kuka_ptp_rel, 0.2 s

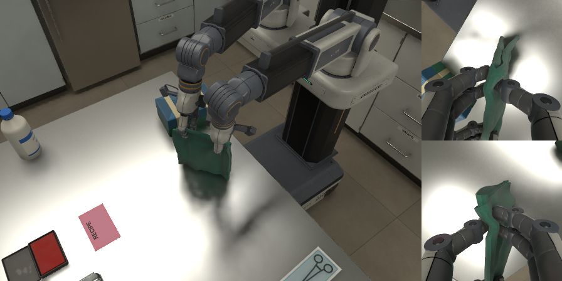R joints -28 101 213 0 -88 170, 650 149 1046, 20 10 -97, -76 -61 -22, 0, tips 0 -7 144, 12 7 145, -12 8 145. L joints 12 101 183 12 -114 -150, 586 235 1047, -18 -24 -95, 76 58 -29, 0, tips 0 7 143, 12 -7 145, -12 -8 145. Torso joints 655. Camera 963 734 1810, -36 -53 -77, -82 57 0

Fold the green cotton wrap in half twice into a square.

R: PTP_REL {A1 0.14, A2 0.34, A3 0.3, A4 0.27, A5 -0.89, A6 -0.08}
L: PTP_REL {A1 -0.17, A2 0.51, A3 -2.4, A4 0.09, A5 -0.46, A6 0.30}
